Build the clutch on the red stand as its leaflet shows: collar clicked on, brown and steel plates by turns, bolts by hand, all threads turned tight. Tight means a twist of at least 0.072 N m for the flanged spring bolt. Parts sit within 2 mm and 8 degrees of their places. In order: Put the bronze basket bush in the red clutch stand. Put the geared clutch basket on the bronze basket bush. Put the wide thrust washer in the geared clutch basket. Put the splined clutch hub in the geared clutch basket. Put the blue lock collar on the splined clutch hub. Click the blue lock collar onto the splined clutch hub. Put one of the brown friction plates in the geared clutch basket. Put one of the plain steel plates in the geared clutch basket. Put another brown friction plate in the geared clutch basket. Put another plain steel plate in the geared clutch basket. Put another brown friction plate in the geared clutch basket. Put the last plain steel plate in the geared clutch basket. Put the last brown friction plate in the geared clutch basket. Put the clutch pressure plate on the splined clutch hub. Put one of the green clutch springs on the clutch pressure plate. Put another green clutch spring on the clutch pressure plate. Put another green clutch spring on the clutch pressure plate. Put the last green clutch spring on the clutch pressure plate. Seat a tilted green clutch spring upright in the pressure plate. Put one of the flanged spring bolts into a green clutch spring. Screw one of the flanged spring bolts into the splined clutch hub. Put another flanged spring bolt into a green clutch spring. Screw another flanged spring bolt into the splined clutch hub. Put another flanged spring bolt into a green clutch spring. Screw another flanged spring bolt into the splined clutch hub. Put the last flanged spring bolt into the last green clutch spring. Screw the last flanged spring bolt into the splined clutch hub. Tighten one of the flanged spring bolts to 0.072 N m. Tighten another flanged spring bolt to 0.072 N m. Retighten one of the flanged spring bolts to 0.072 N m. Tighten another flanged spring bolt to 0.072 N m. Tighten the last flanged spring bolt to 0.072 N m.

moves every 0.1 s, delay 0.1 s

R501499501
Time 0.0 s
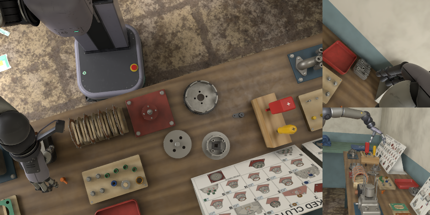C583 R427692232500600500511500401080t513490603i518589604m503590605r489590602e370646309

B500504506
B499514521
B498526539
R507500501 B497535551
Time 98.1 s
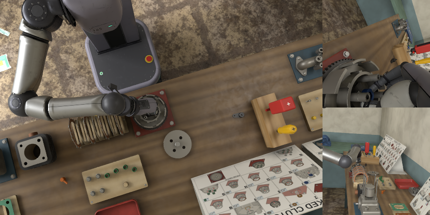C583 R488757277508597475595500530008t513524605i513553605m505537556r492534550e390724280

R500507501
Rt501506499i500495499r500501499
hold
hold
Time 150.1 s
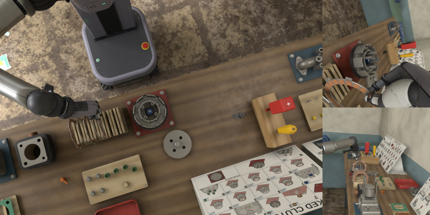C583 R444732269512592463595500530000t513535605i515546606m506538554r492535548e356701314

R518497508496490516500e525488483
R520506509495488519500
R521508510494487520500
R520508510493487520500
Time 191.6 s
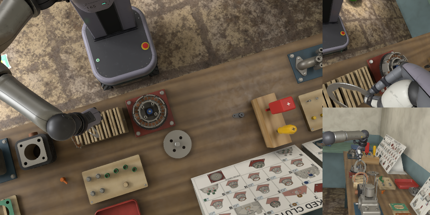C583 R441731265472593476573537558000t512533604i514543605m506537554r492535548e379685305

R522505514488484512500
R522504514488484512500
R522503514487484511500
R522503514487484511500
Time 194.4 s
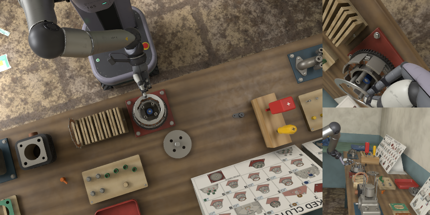C583 R484749289531493405502600494000t513533604i514543605m506537554r492535548e427674313

hold
R500499500
R499500499
hold
hold
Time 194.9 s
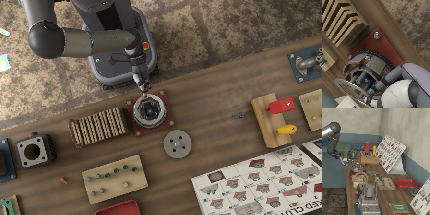C583 R484749289531494405502600494000t513533604i514543605m506537554r492535548e427674312

hold
R501502500499502493500e500507496
R502504499499504487500
R502508499499504487500
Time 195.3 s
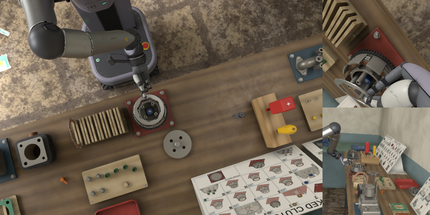C583 R484749289529492405506600494000t513533604i514543605m506537554r492535548e427675312

R501511498500503490500
R501513499502501495500
R501513500
R500511500502500500500
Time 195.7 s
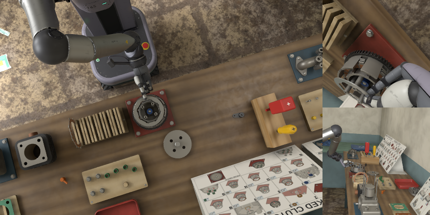C583 R485753288525490404517598494000t513533604i514543605m506537554r492535548e428679310

R500509501
R500506501
R500504502501500500500
R499501502506500502500e492500496
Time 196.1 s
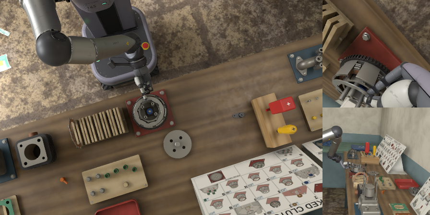C583 R484756288525491404517599496000t512533604i514543605m506537554r492535548e429681309

R499499502513500504500
R499497501517500505500
R500496501519500505500
R501496500519500506500
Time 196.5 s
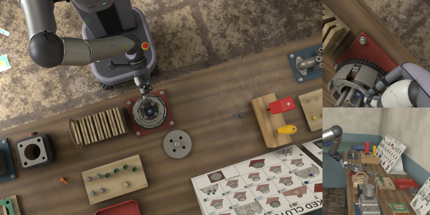C583 R484757288525507403512599510000t513533604i514543605m506537554r492535548e425680308

R501497500518500505500t501505499i501495499e482496497
R501498500513500504500t500502500i500498500
Rt500499500i500501500
Rt500497500i500502500
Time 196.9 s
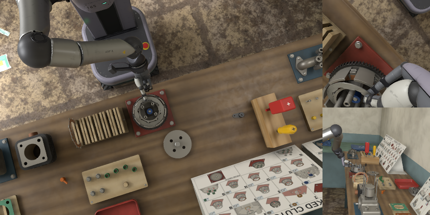C583 R484756288524526406506596528000t512533604i514544606m506537554r492535548e419678307

Ri499503500
R500499501t500498500i499504500
Ri499504500
Ri499505499
Rt501501500i500504500
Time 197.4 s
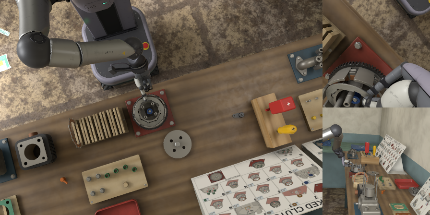C583 R484756288524527407506595529000t512529604i514543605m506537554r492535548e419678307

hold
Rt500502500i500501500
hold
hold
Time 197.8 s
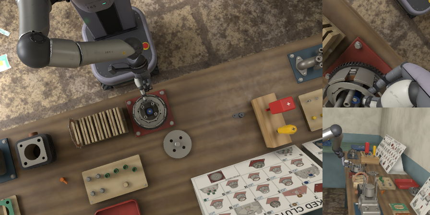C583 R484756288524527407506595529000t513531604i514547605m506537554r492535548e419678307

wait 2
R499500506
R497500511
R496499515
R496499516
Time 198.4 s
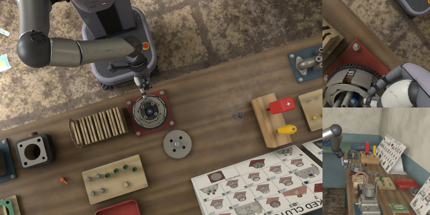C583 R484757291524527407506595529000t512531604i514547605m506537554r492535548e419677307

R496499516i500501500m500500501r500500501
R495499514501501500500t500496500i499505500m500498503r500499504
R492492507506506499500m500499504r500499505e488497499
R488484499511511498500t500496500m500500502r500499505e477496497
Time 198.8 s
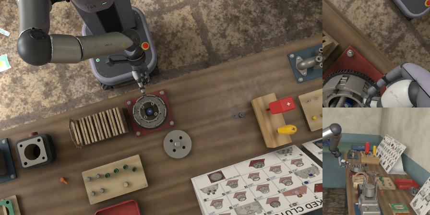C583 R482756296523528407506595530000t512530604i513549605m506536556r492535550e419676308

R484480493515514497500m500500502
R480480489516515496500i500501500m500500502r500500502
R478484487516516495500
R475487485516516494500m500500502r500500501
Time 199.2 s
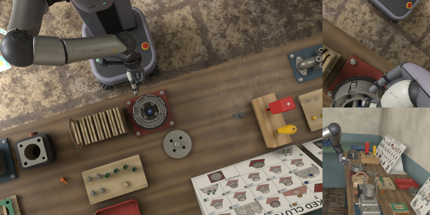C583 R476750293509543410515589544004t512527604i513551605m506536559r492534555e410674307

R472490484516516494500m500500502e457508496
R470493482516516493500e455512497
R468495481516516492500m499500502e455514499
R466496480515516492500e455515502
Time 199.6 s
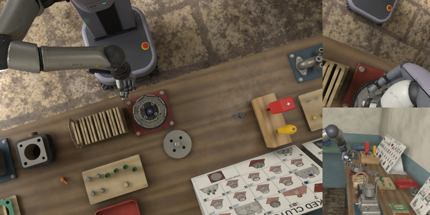C583 R466748287497559420531577556004t512527604i513552605m506536561r492534555e396676306

R465496481514516491500
R464496480514516490500
R464495480513516489500
R464494480513515488500
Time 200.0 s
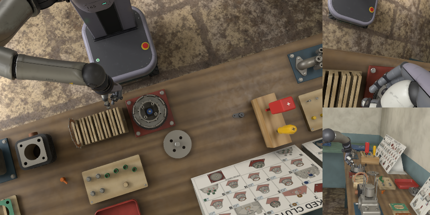C583 R453747281490573433550562560004t512527604i513552605m505536562r492534555e380682307

R463493480512515488500
R463492480511515487500
R463491480510515486500
R463491480510515485500e466522518
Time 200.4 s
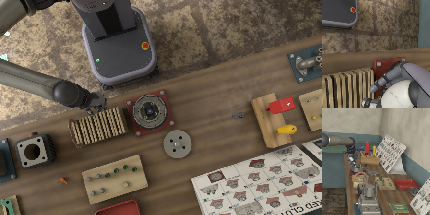C583 R440745274491584446569544558004t512527604i513552605m505536562r492534555e365688311

R464491480509515485500e470521518
R466491481509515485500e473520518
R468492483508515484500
R471492485507515484500
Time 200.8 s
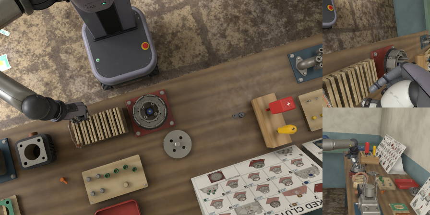C583 R428742267499590457585524548004t512527604i513552605m505536562r492534555e354695317

R474493487505515483500
R478494489504514484500
R486496493503510489500
R493497497
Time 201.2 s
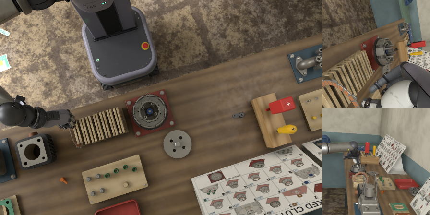C583 R420740262510592463594503533004t512527604i513552605m505536562r492534555e347700323

hold
hold
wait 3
R502500501
hold
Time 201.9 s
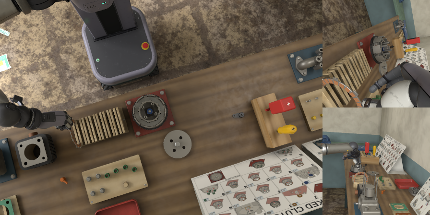C583 R419740262511593464595500530004t512527604i513552605m505536562r492534555e346701325

hold
hold
R501509500
R501519499
R501525499
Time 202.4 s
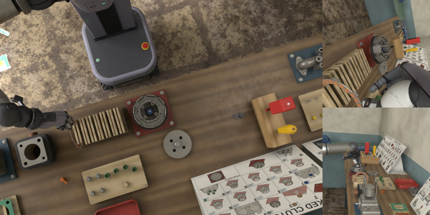C583 R419741262511593464595500531004t512527604i513552605m505536562r492534555e346701325

R501523499
R501515500
hold
hold
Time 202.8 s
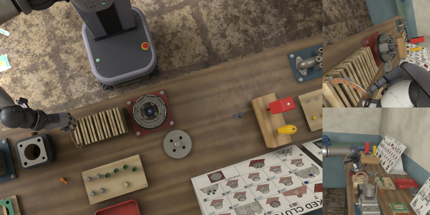C583 R419749261511593464595500531004t512527604i513552605m505536562r492534555e346703324

Rt500504500i500496500
Rt500505500
Rt500505500i500495500
Rt500505500i500495500
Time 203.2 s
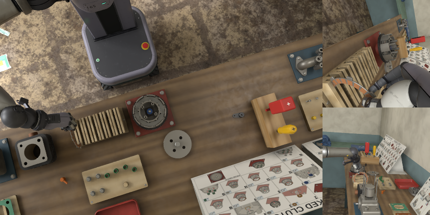C583 R419749261511593464595500531001t512529605i513549605m505536562r492534555e346703324

Rt500505500i501495500
Rt500505500i501495500
Rt500503499
Rt501506497i501493497m501500498r500500498
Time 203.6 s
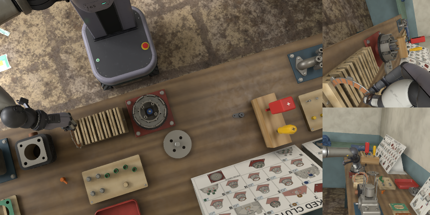C583 R419749261511593464595500531000t512533605i514546606m505536562r492534555e346703324

Rt501506497i501492497m501500497
Rt501510497i501490497r500500497
Rm500500497
Rm500500497r500500498
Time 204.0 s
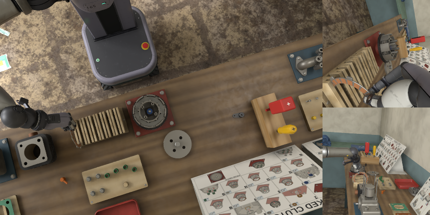C583 R419749261511593464595500531000t513533604i514545606m506536560r492534553e346703324

Rr500500498
hold
Rm500500498r500500498
R501495500
R501487500
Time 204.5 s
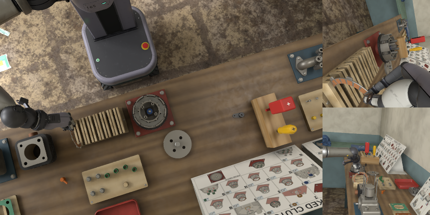C583 R419749261511593464595500531000t513533605i514544606m506536557r492534550e346703324

R501472500m500501498r500501499
R501457501
R501448502
R501447502
